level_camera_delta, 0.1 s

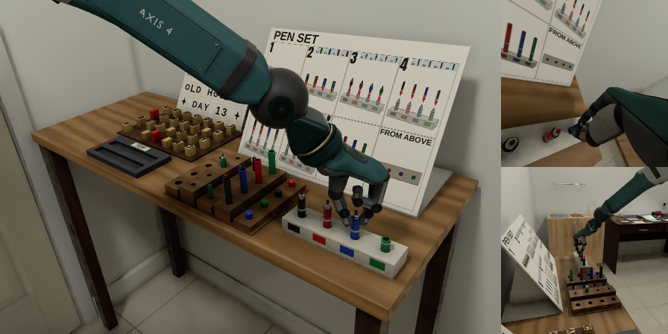R 136 392 527, 0 100 0, 100 0 4, 1, tips 16 35 124, 16 58 126, 7 45 63. Camera 1257, -3 48 87, 100 7 0

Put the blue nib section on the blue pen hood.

R500500499500500500499t500499500i500501500m500500500
